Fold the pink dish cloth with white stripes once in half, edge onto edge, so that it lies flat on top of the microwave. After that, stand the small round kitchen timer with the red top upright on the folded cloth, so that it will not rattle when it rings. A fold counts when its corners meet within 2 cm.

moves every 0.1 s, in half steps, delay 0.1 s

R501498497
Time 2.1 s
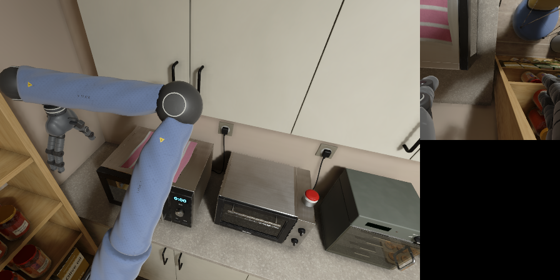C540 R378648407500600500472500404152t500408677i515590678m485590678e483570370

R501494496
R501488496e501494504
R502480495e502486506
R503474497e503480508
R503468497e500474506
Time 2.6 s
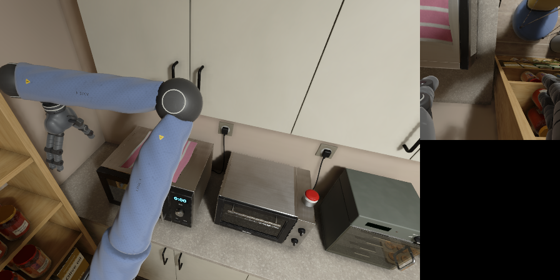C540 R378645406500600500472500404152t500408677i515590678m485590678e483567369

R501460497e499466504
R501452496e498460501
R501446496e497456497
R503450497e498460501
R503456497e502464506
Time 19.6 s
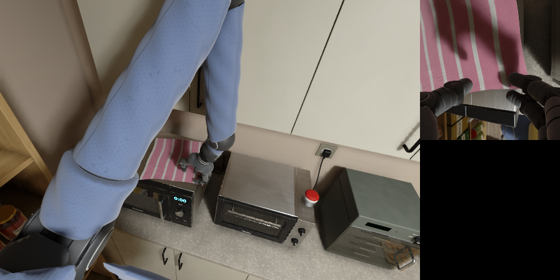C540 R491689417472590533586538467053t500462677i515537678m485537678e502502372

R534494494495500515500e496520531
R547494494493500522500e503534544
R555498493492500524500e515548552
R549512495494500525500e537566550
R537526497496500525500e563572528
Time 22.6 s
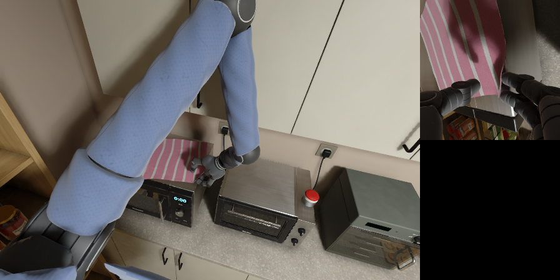C540 R497692419451580534566560455030t500474676i515526678m485527678e508517385

R495496498500520500500t500502501i500496501m500496501e498506507
R499496496500518500500t500502501e493508515
R500500494500514500500t500502501i500497501m500497501
R501502496502510499500t500504501i500495500m500495500
R501502496t500504501i500494500m500494500
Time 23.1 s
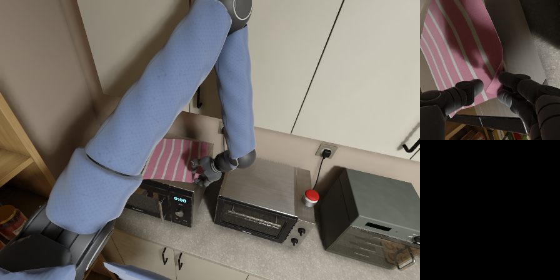C540 R496692419457580542557560444020t500480676i515522678m485522678e506516386

R502502493t500505500i500494500m500495500
R503504490t500506500i500494500m500495500
R505506490t500506500i500494500m500494500
Rt500505500i500494500m500494500
R499500496t500506500i500494500m500494500
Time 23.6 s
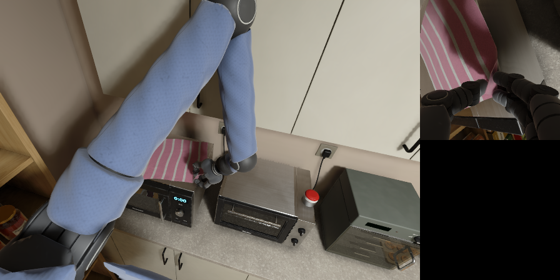C540 R498694418457580543557560444003t500488677i515513679m485514678e509518386

Rt500506500i500494500m500494500
Rt500506500i500494500m500494500
Ri500493499m500494499
Rt500506497i500494497
Rt500518491i500485493m500487494
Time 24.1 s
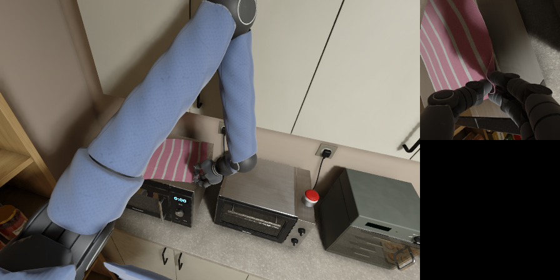C540 R498694418457580543557560444000t500491678i515509680m485508679e509518386

Rt500528484i500477488m500479489
Rt500531482i500474487m500476488
Ri500474487
hold
Rm500479489
hold
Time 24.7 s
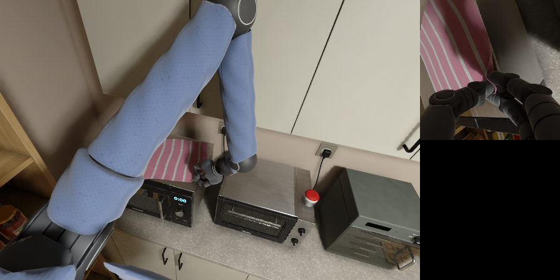C540 R498694418457580543557560444000t500495676i515508679m485505678e509518386

hold
hold
hold
hold
hold
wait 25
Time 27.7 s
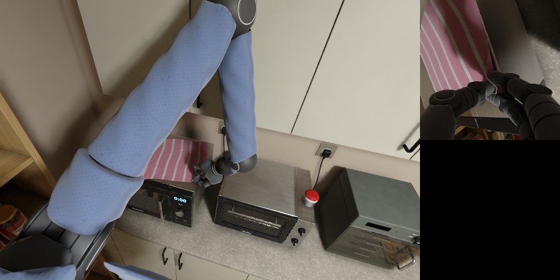C540 R498694418457580543557560444000t500495676i515508679m485505678e509518386

hold
hold
hold
hold
hold
